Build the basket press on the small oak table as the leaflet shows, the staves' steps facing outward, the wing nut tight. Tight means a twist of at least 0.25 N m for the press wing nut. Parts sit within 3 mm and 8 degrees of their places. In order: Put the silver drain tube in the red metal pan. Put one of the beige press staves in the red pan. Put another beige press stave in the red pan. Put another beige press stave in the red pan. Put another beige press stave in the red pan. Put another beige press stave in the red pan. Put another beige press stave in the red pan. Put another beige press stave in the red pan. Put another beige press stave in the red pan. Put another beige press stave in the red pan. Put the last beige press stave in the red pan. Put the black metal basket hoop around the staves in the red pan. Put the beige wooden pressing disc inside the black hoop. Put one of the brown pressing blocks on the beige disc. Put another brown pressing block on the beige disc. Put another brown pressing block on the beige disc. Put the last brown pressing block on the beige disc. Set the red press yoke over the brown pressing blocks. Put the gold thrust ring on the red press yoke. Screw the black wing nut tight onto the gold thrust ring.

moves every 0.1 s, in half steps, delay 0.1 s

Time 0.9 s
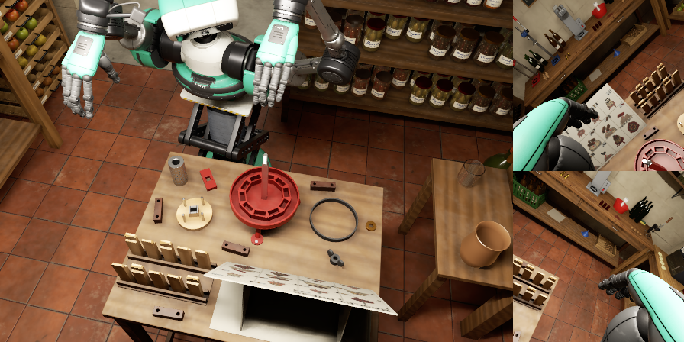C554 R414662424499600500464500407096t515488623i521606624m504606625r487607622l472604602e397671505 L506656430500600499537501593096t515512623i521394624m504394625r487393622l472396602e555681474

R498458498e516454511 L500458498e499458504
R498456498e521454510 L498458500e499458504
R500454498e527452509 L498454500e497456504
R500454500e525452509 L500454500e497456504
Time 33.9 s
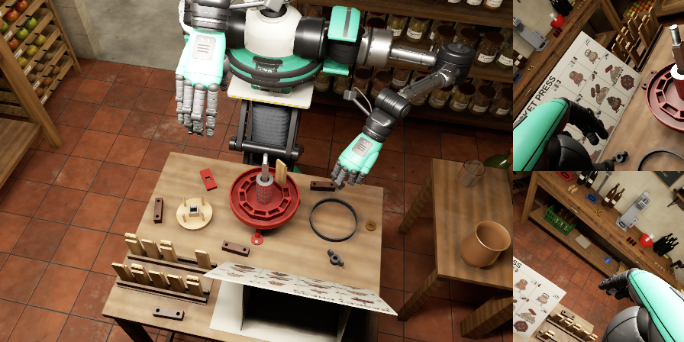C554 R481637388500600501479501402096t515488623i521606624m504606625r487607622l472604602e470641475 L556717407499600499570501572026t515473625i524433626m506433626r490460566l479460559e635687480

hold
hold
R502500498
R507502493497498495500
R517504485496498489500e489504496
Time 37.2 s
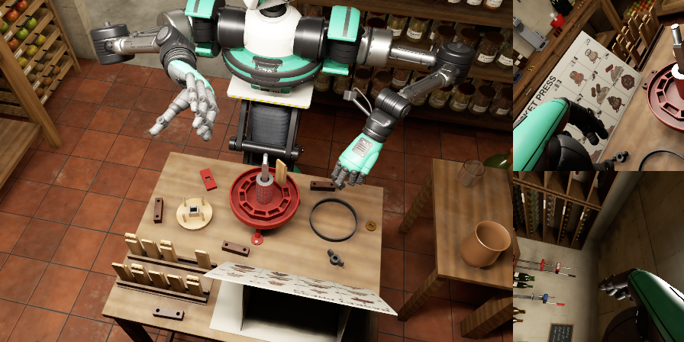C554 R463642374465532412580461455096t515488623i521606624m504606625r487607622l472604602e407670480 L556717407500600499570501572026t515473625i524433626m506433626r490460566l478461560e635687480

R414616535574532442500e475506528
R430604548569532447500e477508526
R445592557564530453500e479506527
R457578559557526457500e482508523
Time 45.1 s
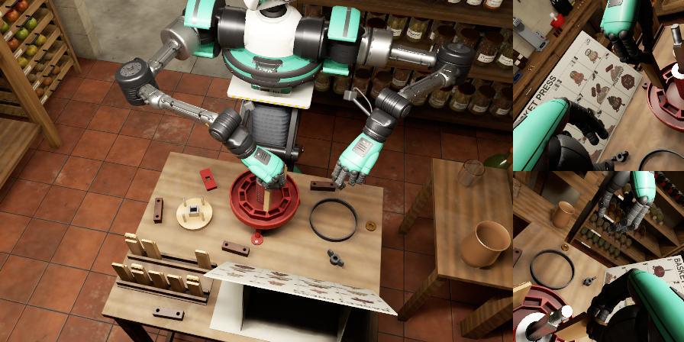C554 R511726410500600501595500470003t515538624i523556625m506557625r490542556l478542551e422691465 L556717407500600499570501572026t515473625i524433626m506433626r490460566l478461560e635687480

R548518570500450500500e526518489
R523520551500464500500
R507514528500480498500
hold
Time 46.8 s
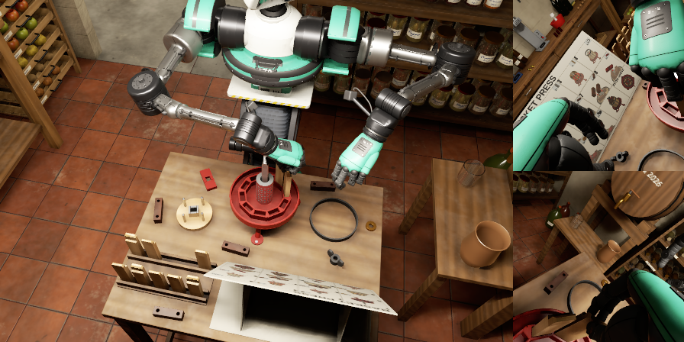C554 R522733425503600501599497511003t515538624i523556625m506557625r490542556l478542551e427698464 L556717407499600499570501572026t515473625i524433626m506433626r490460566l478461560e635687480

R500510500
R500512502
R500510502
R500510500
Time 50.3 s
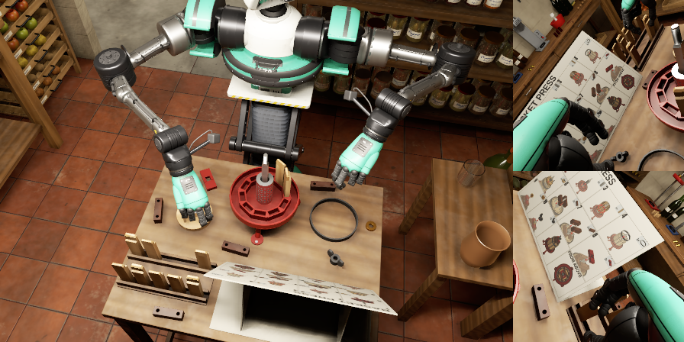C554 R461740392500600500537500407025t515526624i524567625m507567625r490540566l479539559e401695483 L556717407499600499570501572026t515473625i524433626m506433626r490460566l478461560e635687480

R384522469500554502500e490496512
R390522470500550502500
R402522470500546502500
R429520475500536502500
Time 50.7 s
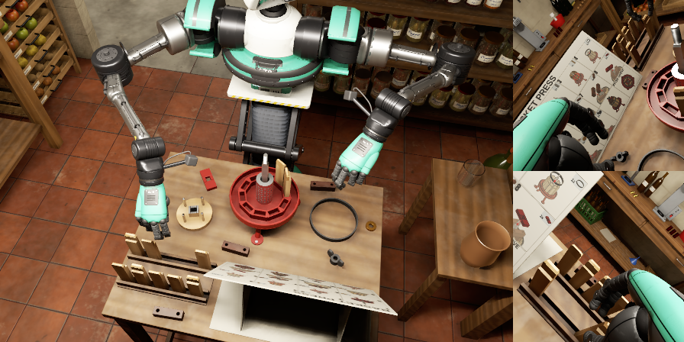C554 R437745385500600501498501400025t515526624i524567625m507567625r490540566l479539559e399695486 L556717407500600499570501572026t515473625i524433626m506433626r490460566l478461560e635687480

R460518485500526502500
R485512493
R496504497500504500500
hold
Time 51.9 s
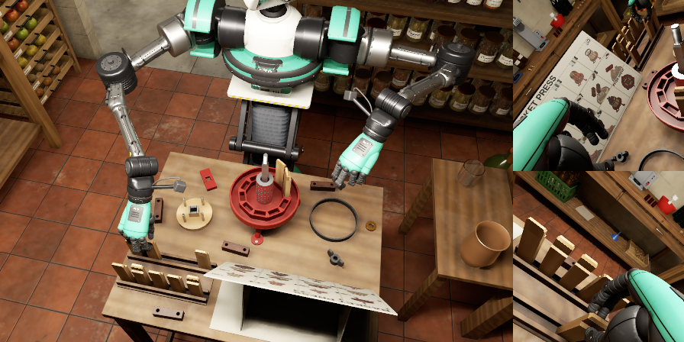C554 R428755381499600502478501402013t515531624i524560625m506560625r490540566l479539559e402699483 L556717407500600499570501572026t515473625i524433626m506433626r490460566l478461560e635687480

Rt500504500i500495500m500495500
Rt500504500i500495500m500495500
Rt501500500i500496500m500499500
Rt501506498i499498499m499497498
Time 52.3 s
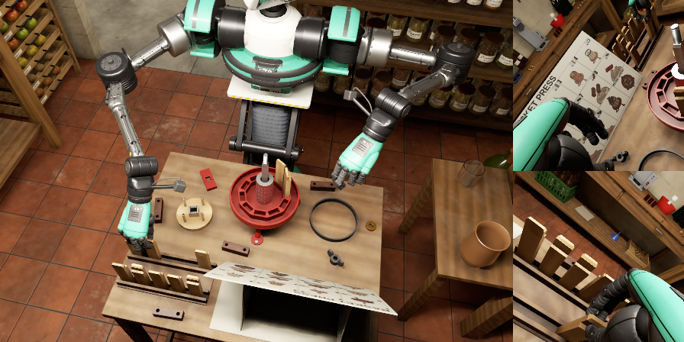C554 R428755381499600501478501402006t515534625i524555626m507555626r490540566l479539559e402699484 L556717407500600499570501572026t515473625i524433626m506433626r490460566l478461560e635687480

Rt501512496i498496498m499495497r500500497l500501498
Rt501517494i498495497m499493496l501500497
Rt501515495i498494497m500494497
R500496500i499492497m500493497r500500497l501500498
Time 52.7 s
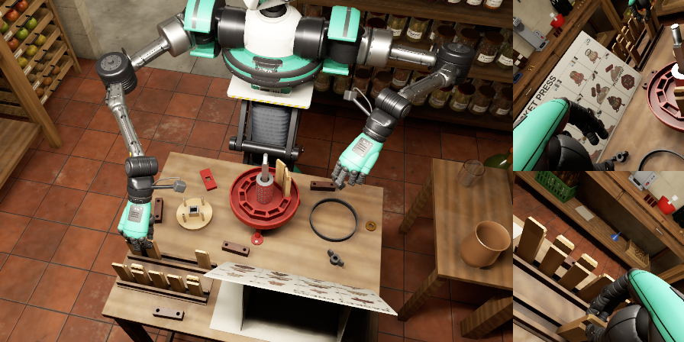C554 R428755381499600501478501402004t515536624i523554625m506554625r490540564l479539557e402699484 L556717407500600499570501572026t515473625i524433626m506433626r490460566l478461560e635687480

R500486500l500500498
R500472500r500500497l500500498
R500456500i498493497r500500497l500500498
R506446503e495474503
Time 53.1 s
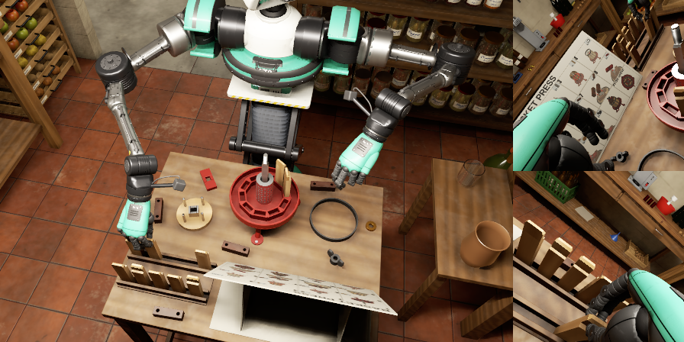C554 R428753380499600501478501402003t515536624i524554625m507554625r491540561l479539555e401698484 L556717407500600499570501572026t515473625i524433626m506433626r490460566l478461560e635687480

R528448523r499501497l500501498
R555454547500500498500
R575460567
R584462576r500501499l500501499
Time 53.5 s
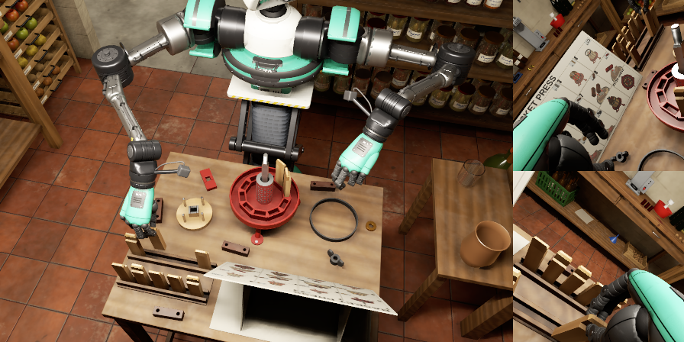C554 R433743385500600501478501402003t515536624i524554625m507554625r490541558l479540552e399693485 L556717406500600499570501572026t515473625i524433626m506433626r490460566l478461560e635687480

R591466582
R593466582e497482504
R595468580r500501499l500501499e503480494
R595472578e511484484
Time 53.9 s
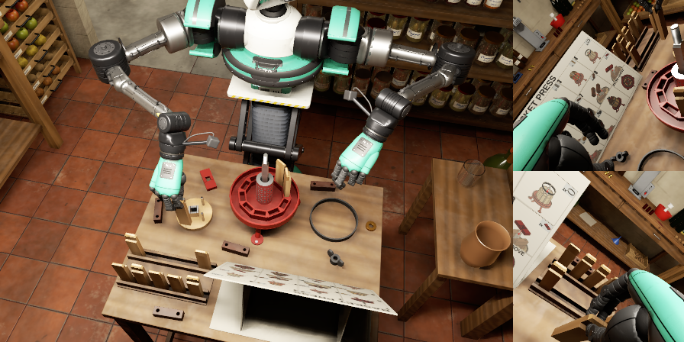C554 R451735401500600500478501402003t515536624i524554625m507554625r490541557l478541551e397691488 L556717407500600499570501572026t515473625i524433626m506433626r490460566l478461560e635687480

R597478579e519490473
R597478579e529486465
R597484579
R597488581
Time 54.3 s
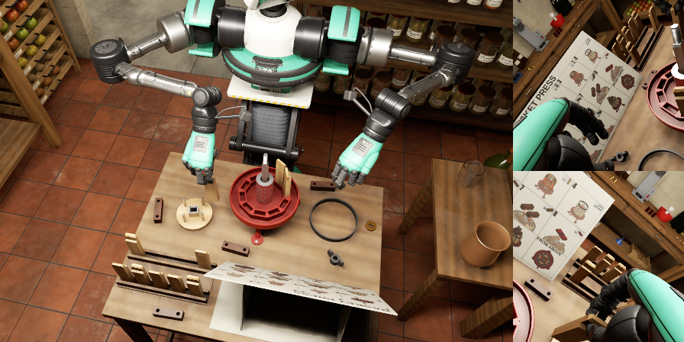C554 R471730418500600501478501402003t515536624i524554625m507554625r490542556l478542551e401688484 L556717407500600499570501572026t515473625i524433626m506433626r490460566l478461560e635687480

R599494579
R602496574
R607502558e586486432
R605506539e592462440
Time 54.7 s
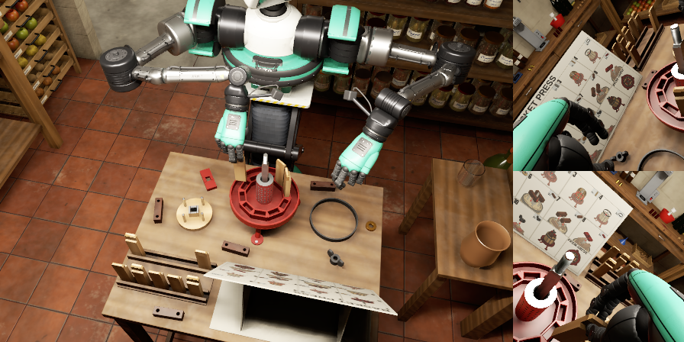C554 R491728434500600501478501402003t515536624i524554625m507554625r490542556l478542551e412687473 L556717407500600499570501572026t515473625i524433626m506433626r490460566l478461560e635686480

R582510521i499494498m499492496r500501500e577468457
R553510508500498500500
R524508502
hold
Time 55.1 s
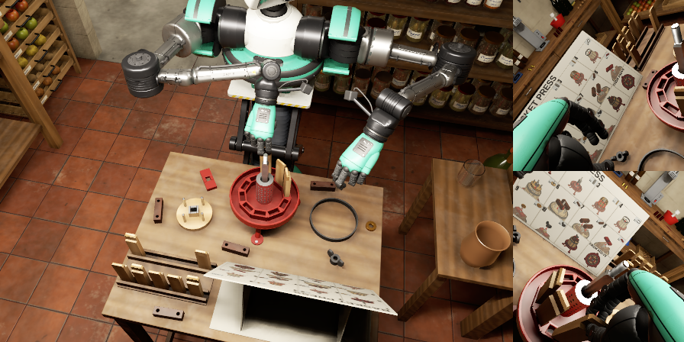C554 R508730439499600501479501402003t515536624i524554625m506554625r490543556l478542551e427682463 L556717406499600499570501572026t515473625i524433626m506433626r490460566l478461560e635686480

R498498500
hold
hold
hold
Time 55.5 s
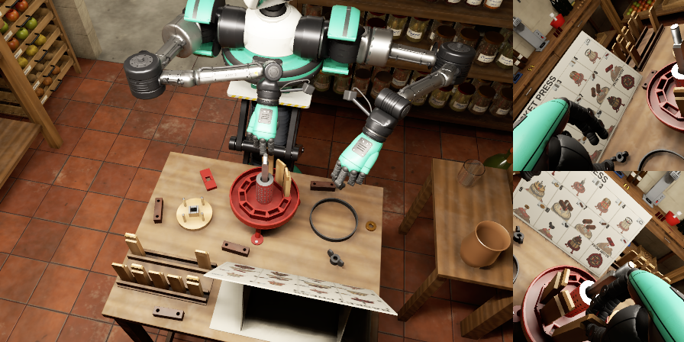C554 R509730440500600501479501402003t515536624i524554625m506554625r490543556l478542551e428682463 L556717407500600499570501572026t515473625i524433626m506433626r490460566l478461560e635686480

R500500500500502502500
R503502496e509486497
R505504495498502502500e513476498
R505506493497504504500e515478497
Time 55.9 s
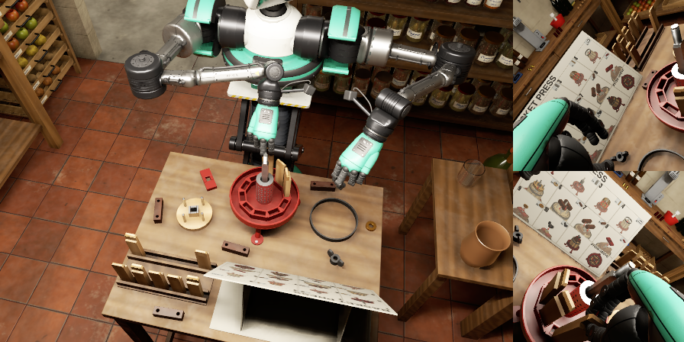C554 R509730439499600501478500402003t515536624i524554625m506554625r490543556l478542551e429681463 L556717407500600499570501572026t515473625i524433626m506433626r490460566l478461560e635687480

R505506493e515486497
R503506494500502502500
R502506498500502502500
R500508500
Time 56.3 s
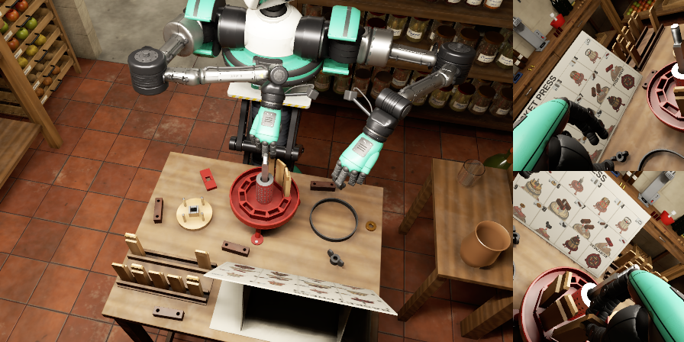C554 R510732438497600500476499403003t515536624i524554625m506554625r490543556l478542551e431678462 L556717407499600499570501572026t515473625i524433626m506433626r490460566l478461560e635687480

R500510500
R500510500
R500510500
R500512500
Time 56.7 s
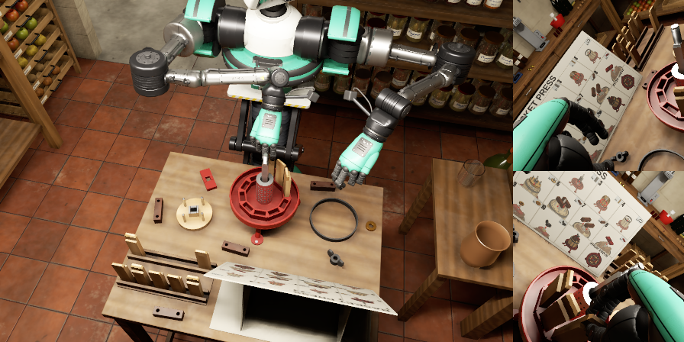C554 R510734438497600499476499403003t515536624i524554625m506554625r490543556l478542551e432679462 L556717407500600499570501572026t515473625i524433626m506433626r490460566l478461560e635687480

R500512500
R500510500
R500510502
R500510502
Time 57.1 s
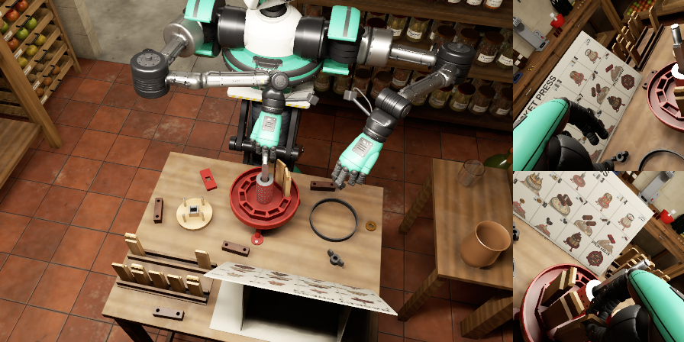C554 R510736438496600499476499403003t515536624i524554625m506554625r490543556l478542551e432680461 L556717407500600499570501572026t515473625i524433626m506433626r490460566l478461560e635687480

R500510500
R500510500
hold
R500498500
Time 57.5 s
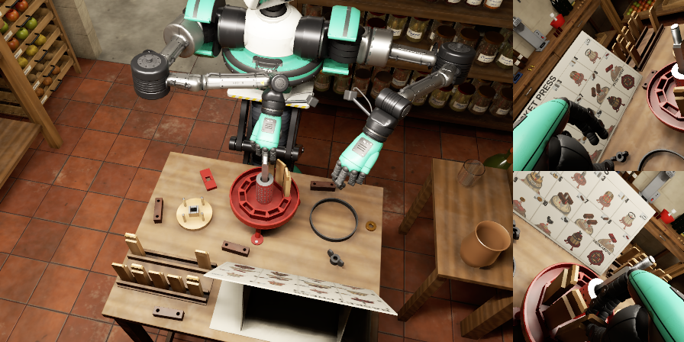C554 R510738438497600499476498403003t515536624i524554625m506554625r490543556l478542551e432681461 L556716407500600499570501572026t515473625i524433626m506433626r490460566l478461560e635687480

hold
hold
hold
hold
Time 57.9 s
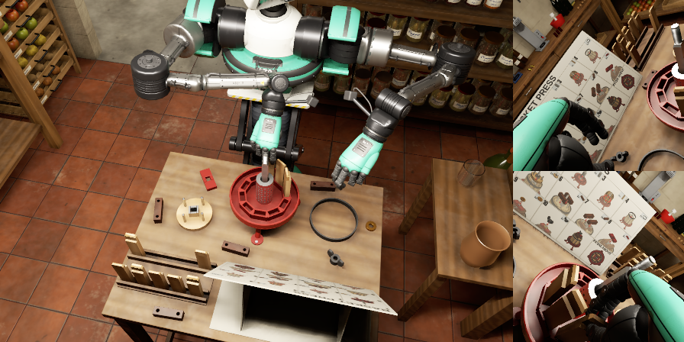C554 R510738438496600499476499403003t515536624i524554625m506554625r490543556l478542551e432681461 L556717407500600499570501572026t515473625i524433626m506433626r490460566l478461560e635687480

hold
Rt501509498i499496499m500496498
R500498500t500502500i500499500m500499500
Rt500499500i500501500m500501500
R500494502t500499500i500502500m500501500
R500482502t500498499i500502499m500502499
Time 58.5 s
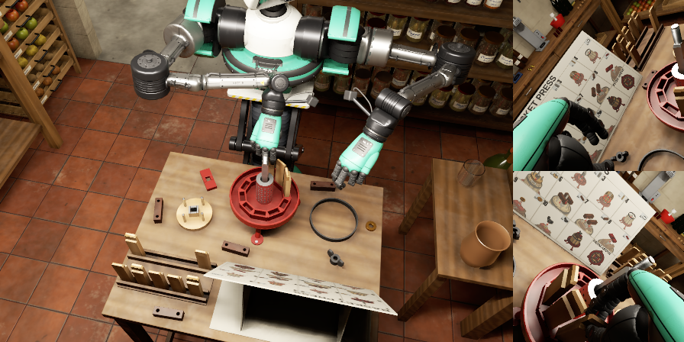C554 R510738438497600499476499403006t514534625i524555626m507555626r490543556l478542551e432681461 L556717407499600499570501572026t515473625i524433626m506433626r490460566l478461560e635687480

R493470503i500503500m500503500
R462474507t500493500i500509500m500510500r500499502l500499502
R425486509t500492500i500511500m500511500r500499504l500499503
R394500489500498498500t501495501l501498506
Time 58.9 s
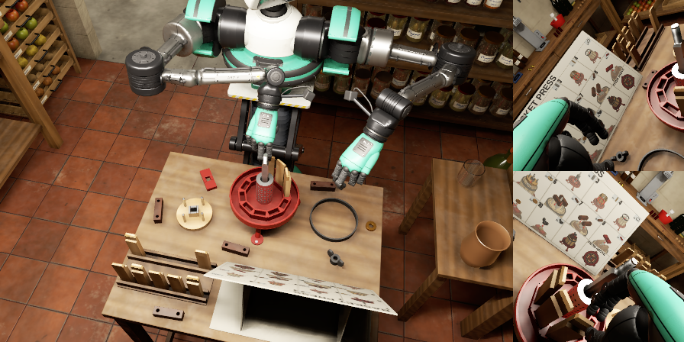C554 R505733438496600499476498403016t514530624i524561625m507561625r490542557l478541552e429679463 L556717407499600499570501572026t515473625i524433626m506433626r490460566l478461560e635687480

R381510462i499504500r500499506l500499504e393504574
R381516440r500500504
R389514429r499500503l500500502
R392516425502498500500r500500502
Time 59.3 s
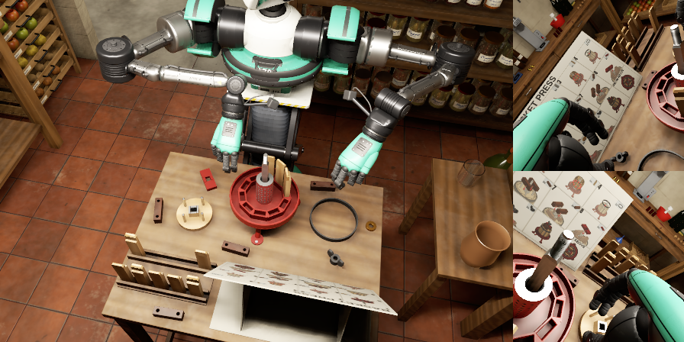C554 R481735430498600500477499403026t515526625i524567625m507567625r490541563l478540556e408681477 L556717407500600499570501572026t515473625i524433626m506433626r490460566l478461560e635687480

R390516423r500500502
R387516427500500498500l501500501
R385516430498500498500r500499501e469508547
R385518430r500499501l500500501
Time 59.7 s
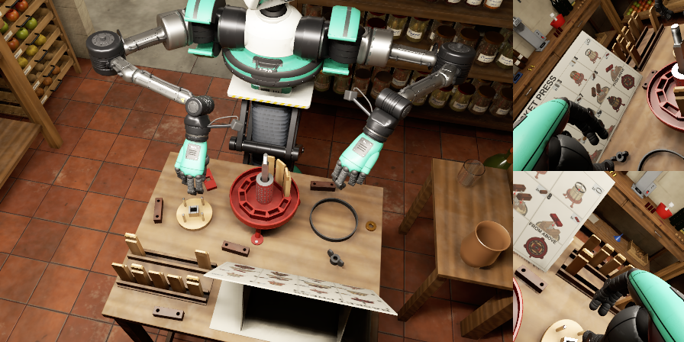C554 R459739414498600501477501403026t515526625i523567625m507567625r490541565l479540558e397685489 L556717407499600499570501572026t515473625i524433626m506433626r490460566l478461560e635687480

R387518429l500499501
R390518425500498500500
R392518421
R396520424498500498500e506506489
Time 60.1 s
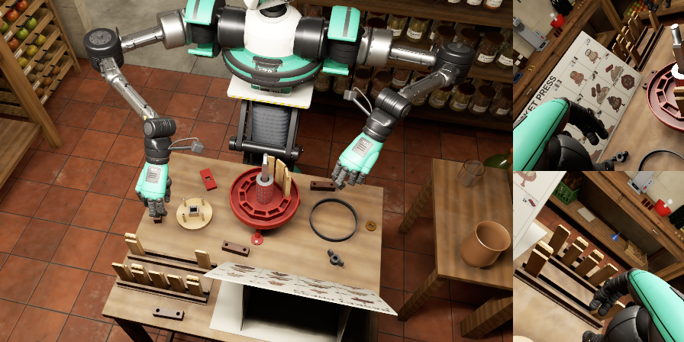C554 R435743399499600502479501402026t515526625i523567625m507567625r490540566l478539559e394687494 L556717407499600499570501572026t515473625i524433626m506433626r490460566l478461560e635687480

R403520431
R424518448498500500500
R451518467
R481512484
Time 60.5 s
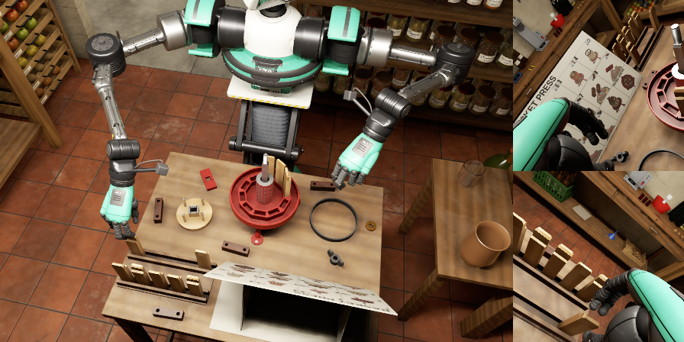C554 R416747386500600502479502402026t515526625i523567625m507567625r490540566l478539559e395689491 L556717407500600499570501572026t515473625i524433626m506433626r490460566l478461560e635687480

R495502495
hold
hold
hold
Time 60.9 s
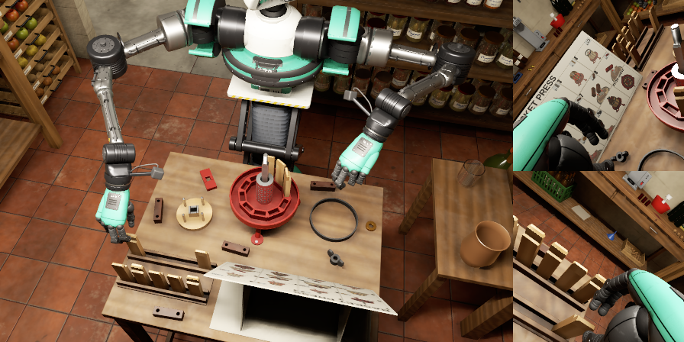C554 R415748385500600501479501402026t515526625i523567625m507567625r490540566l478539559e396689490 L556717407499600499570501572026t515473625i524433626m506433626r490460566l478461560e635687480

hold
R502514498t500507499i500496500m500495500
R502528498
R500534498t500506500i500496500m500495500
R500530498t500504500i500495500m500495500
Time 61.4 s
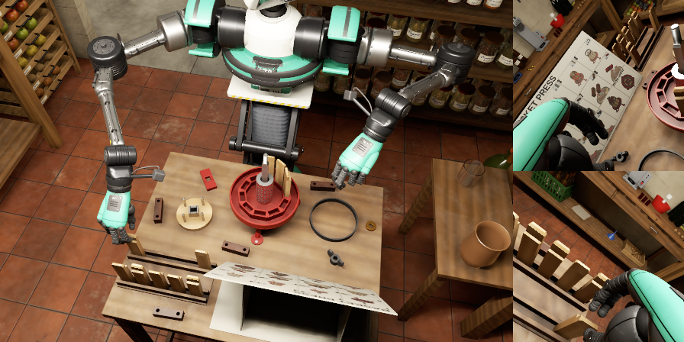C554 R415751385499600501479501402018t515531624i523564625m507564625r490540566l478539559e396691490 L556717407500600499570501572026t515473625i524433626m506433626r490460566l478461560e635687480

R500518498t500503500m500495500
Rt500504500i500495500m500495500
Rt500504500i500495500m500495500
Rt500504500i500495500m500495500
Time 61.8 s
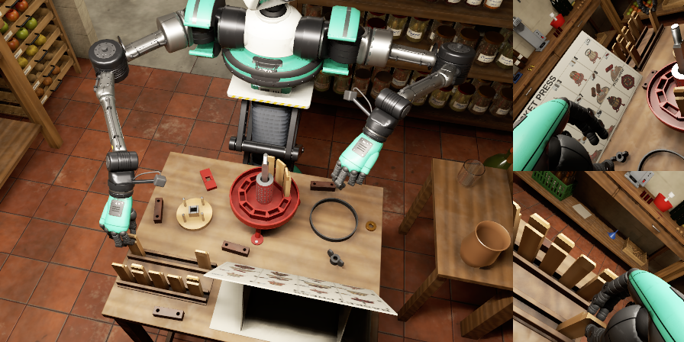C554 R415755384500600501479501402008t515535624i523559625m507558625r490540566l478539559e397692489 L556717407500600499570501572026t515473625i524433626m506433626r490460566l478461560e635687480

Rt499500500i500495500m500499500
Rt500504498i500498499m499498498
Rt501511496i499497498m499496497r500500498l500500499
Rt502517494i499496497m499493496r500500497l501500497
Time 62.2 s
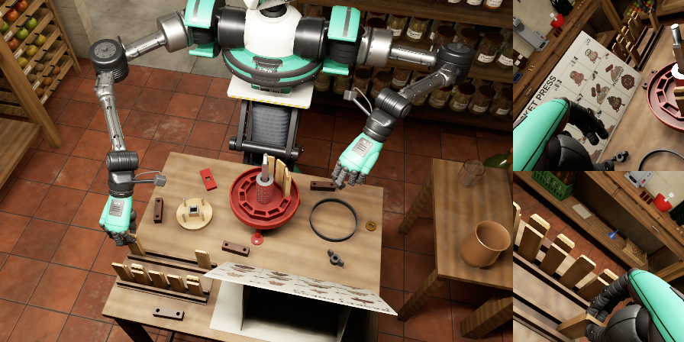C554 R415755384499600501479501402005t515535625i524555626m507556626r490540566l478539559e397692489 L556717407500600499570501572026t515473625i524433626m506433626r490460566l478461560e635687480

Ri498494497m500493497
Rr500500497l501501497
R502496502r500500497l501501498
R500486502i499493498l501501498
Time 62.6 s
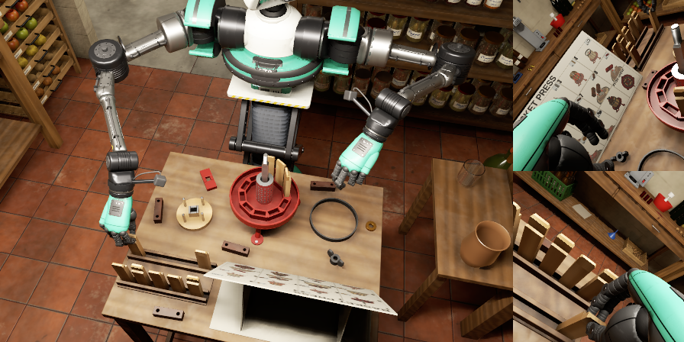C554 R415755384499600501479501402003t515538624i523556625m507556625r490540563l479539556e397692489 L556717407500600499570501572026t515473625i524433626m506433626r490460566l478461560e635687480

R500470502r500500497l500500498
R500456502
R508446503500498498500t501514495r500501497l500500498
R539448511500488498500e497476506
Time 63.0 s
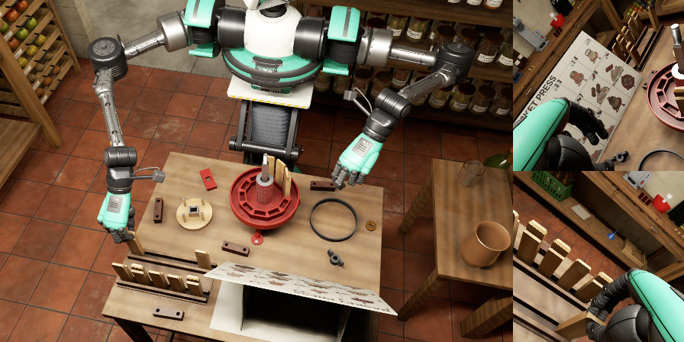C554 R415750385499600501479501402003t515538624i523556625m507556625r490540559l479540554e396691490 L556717407500600499570501572026t515473625i524433626m506433626r490460566l478461560e635687480

R576456518500474500500
R606462521500464500500r499501498l500501499
R622468524500462500500
R628468523500460500500e511486484
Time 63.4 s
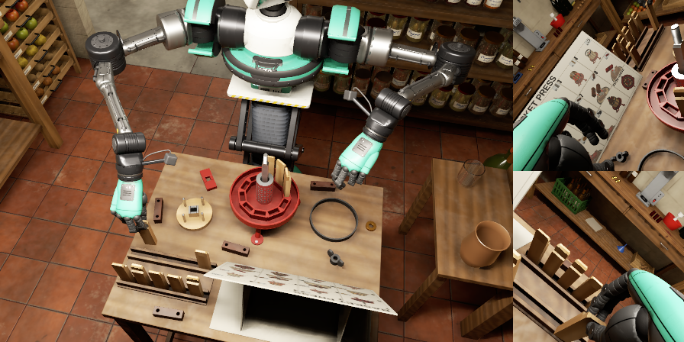C554 R428740388500600501494501400003t515538624i524556625m507556625r490541557l479540552e396687491 L556717407500600499570501572026t515473625i524433626m506433626r490460566l478461560e635686480

R628470525500456500500r500502499l500501499e516482477
R627470527502456498500
R629470530500456498500
R628474532500456500500
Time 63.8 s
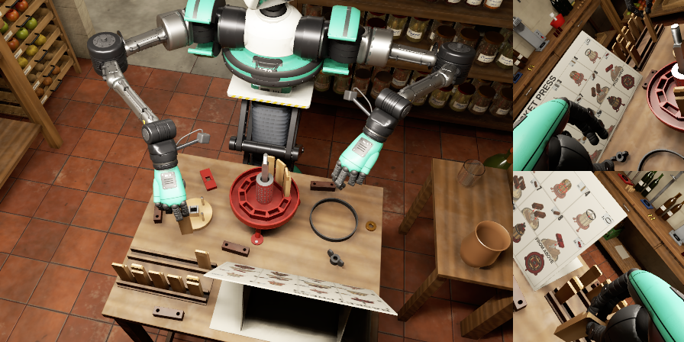C554 R455734393500600501524501403003t515538624i524556625m507556625r490543556l478542551e399684486 L556717407500600499570501572026t515473625i524433626m506433626r490460566l478461560e635686480

R627476529500456500500
R627480527500456498500e543490455
R630484526500456498500
R630488526500456500500
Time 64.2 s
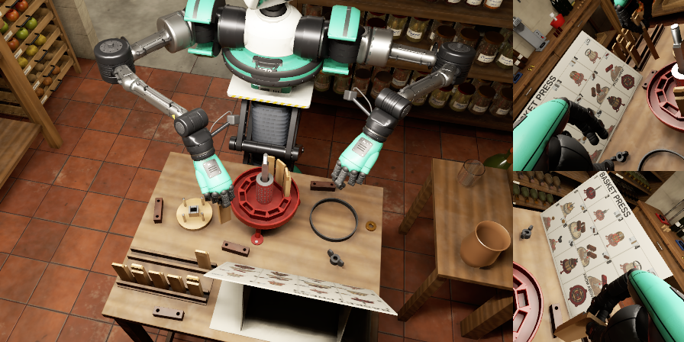C554 R482729399500600500554501416003t515538624i524556625m507556625r490543556l478542551e406683478 L556717407500600499570501572026t515473625i524433626m506433626r490460566l478461560e635686480

R627494529500456500500
R620500542500458498500
R606504552500464498500e548502468
R579508549500472498500e534498480
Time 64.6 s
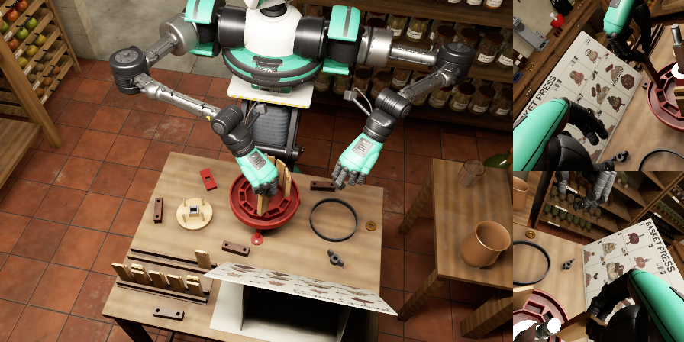C554 R508728406499600501577501437003t515538624i524556625m507556625r490543556l478542551e419684468 L556717406500600499570501572026t515473625i524433626m506433626r490460566l478461560e635686480

R548512535500480500500e518506489
R521508518e505506497
R505504507500496498500
hold
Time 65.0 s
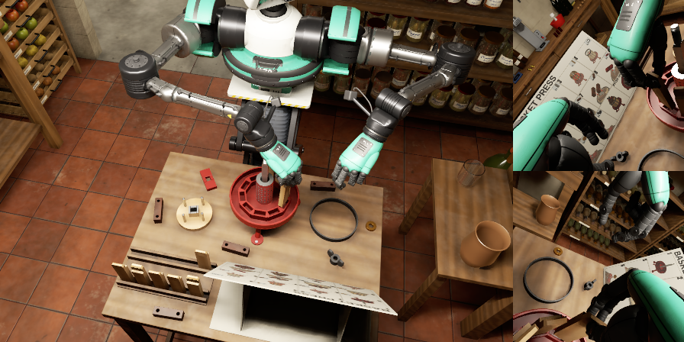C554 R520730414499600501586501449003t515538624i524556625m507556625r490543556l478542551e424684465 L556717407500600499570501572026t515473625i524433626m506433626r490460566l478461560e635687480

hold
hold
R500504502498500500500
R499508504496498497500
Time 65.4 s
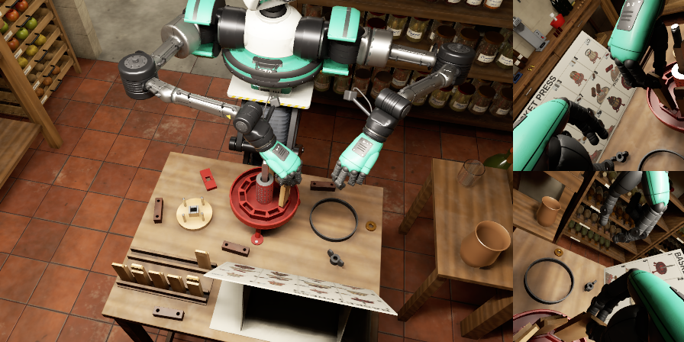C554 R520730414500600501586500450003t515538624i524556625m507556625r490543556l478542551e424684465 L556717407500600499570501572026t515473625i524433626m506433626r490460566l478461560e635687480

R499510506497498495500
R499508506
R497508504498500498500
R500510502
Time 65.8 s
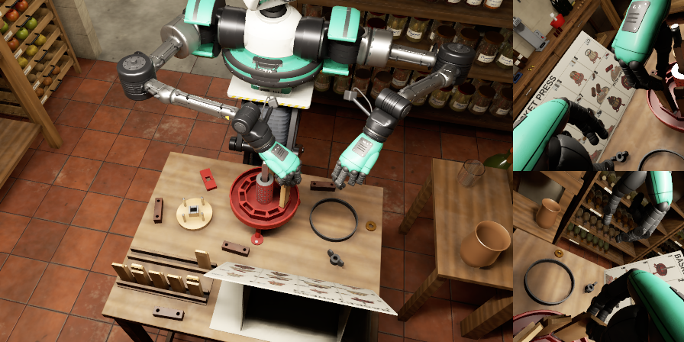C554 R520732415503600499587497450003t515538624i524556625m507556625r490543556l478542551e422686466 L556717407500600499570501572026t515473625i524433626m506433626r490460566l478461560e635687480

R500512500
R500512500
R500510500
R500510500
